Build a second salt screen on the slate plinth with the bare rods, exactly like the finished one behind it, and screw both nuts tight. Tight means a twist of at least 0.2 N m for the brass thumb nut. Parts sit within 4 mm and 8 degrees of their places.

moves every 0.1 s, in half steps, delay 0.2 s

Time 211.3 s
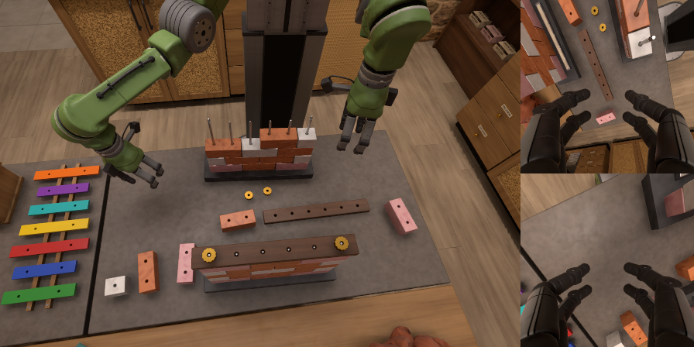C562 R426667340514599503595487472048t518468647i518532646m482533647r482468647e463597400 L560625343501599486528513595049t518533646i518468646m482468646r482532646e574595420

L599526475497516494500
L600526482498516495500
L600524489500516496500
L603526502501516494500
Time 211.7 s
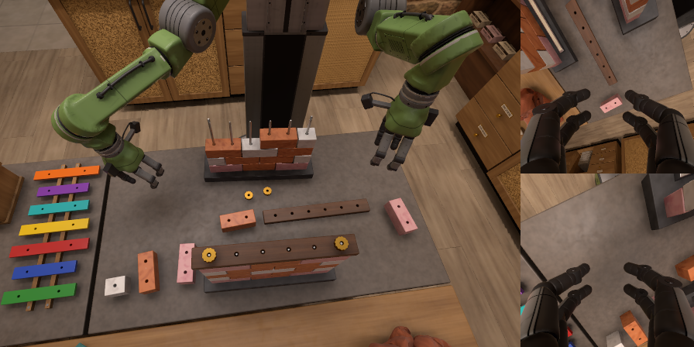C562 R426667340514599503595487472048t518468647i518532646m482533647r482468647e463597400 L580631337501599485540513591049t518533646i518468646m482468646r482532646e576600417

L602528517501516494500
L592526539501516494500
L582522559501516494500
L565518566503514495500
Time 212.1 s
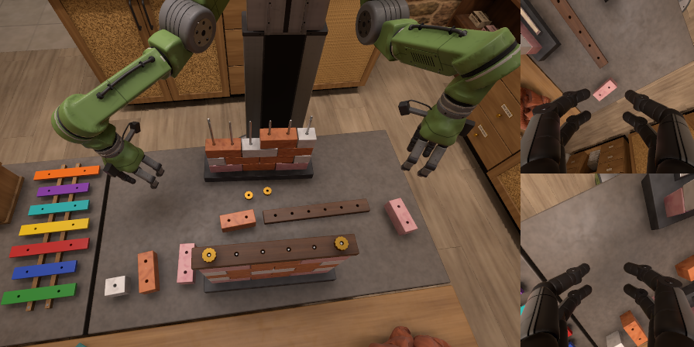C562 R426667340514599503595487472048t518468647i518532646m482533647r482468647e463597400 L601636340502599486551511585049t518533646i518468646m482468646r482532646e578603417

L550514560503510495500
L528508537503506495500
L510502515
hold
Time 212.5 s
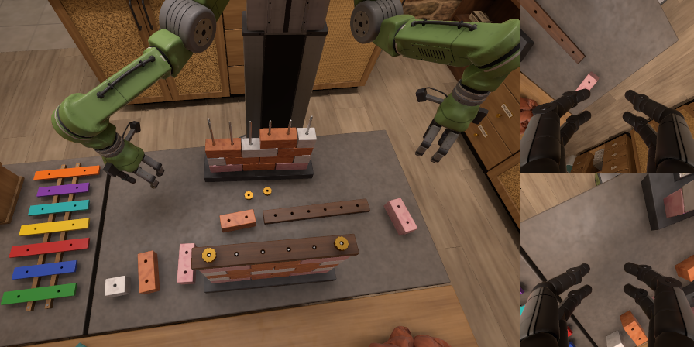C562 R426667340514599503595487472048t518468647i518532646m482533647r482468647e463597400 L612639351504599486558509581049t518533646i518468646m482468646r482532646e576605423

hold
hold
hold
B502497500
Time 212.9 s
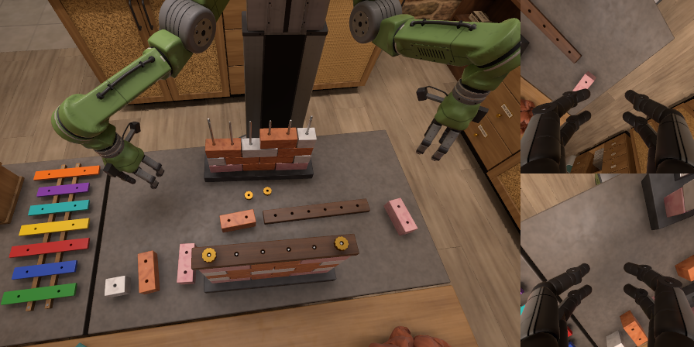C562 R426667340514599503595487472048t518468647i518532646m482533647r482468647e462597400 L612639351505599487558508581049t518533646i518468646m482468646r482532646e576605423

B506489500
B512477500
B518465501
B523455501
